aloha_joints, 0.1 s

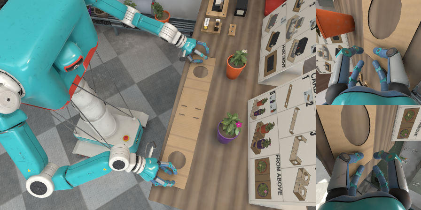R joints 21 37 -21 103 12 -58 82, 586 -325 27, 82 -1 -57, 40 -71 58, 35, tips 0 -24 123, 24 0 123, 0 25 123, -24 0 123. L joints 26 29 -23 98 7 -60 81, 609 269 27, 82 -1 -57, -41 -70 -58, 35, tips 0 24 123, 24 0 123, 0 -24 123, -24 0 123. Torso joints 430. Base. Camera 647 -459 883, -19 43 -88, 96 26 -8
[0.457, 0.505, -0.402, 1.713, 0.122, -1.054, 1.422, 0.28, 0.000, 0.024, 0.123, 0.024, 0.000, 0.123, 0.000, -0.024, 0.123, -0.024, 0.000, 0.123, 0.362, 0.653, -0.363, 1.799, 0.214, -1.009, 1.433, 0.28, 0.000, -0.024, 0.123, 0.024, 0.000, 0.123, 0.000, 0.025, 0.123, -0.024, 0.000, 0.123, 0.430, 0.000, 0.000, 0.000]

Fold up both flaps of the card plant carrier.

[0.433, 0.506, -0.401, 1.742, 0.112, -1.065, 1.428, 0.30, 0.000, 0.027, 0.124, 0.025, 0.000, 0.123, 0.000, -0.025, 0.123, -0.027, 0.000, 0.124, 0.346, 0.654, -0.360, 1.815, 0.209, -1.012, 1.438, 0.30, 0.000, -0.026, 0.124, 0.025, 0.000, 0.123, 0.000, 0.025, 0.123, -0.028, 0.000, 0.124, 0.430, 0.000, 0.000, 0.000]
